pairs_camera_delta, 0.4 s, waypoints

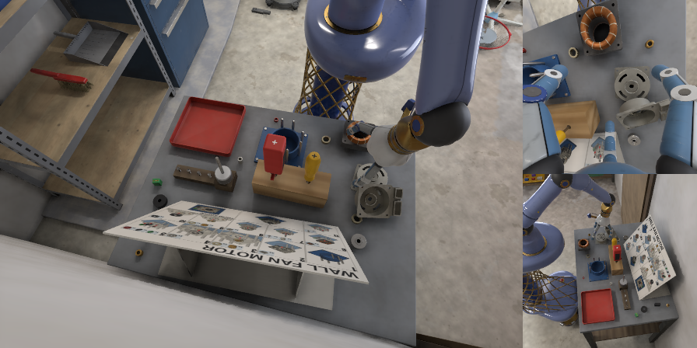R 260 -44 649, -2 14 99, 55 83 -10, 129, tips 0 -73 146, 63 36 147, -63 36 147. Base. Camera 688, -5 -43 -90

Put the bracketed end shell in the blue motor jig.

position x=+18 y=+36 z=-12 rotation rx=+4.2 ry=-3.3 rz=-24.7 grip=+1 thumb thumb_x=+0 thumb_y=-1 thumb_z=+0 index index_x=+0 index_y=+0 index_z=+0 middle middle_x=+0 middle_y=+0 middle_z=+0 | base forward=+0 left=+0 turn_left=+0.0
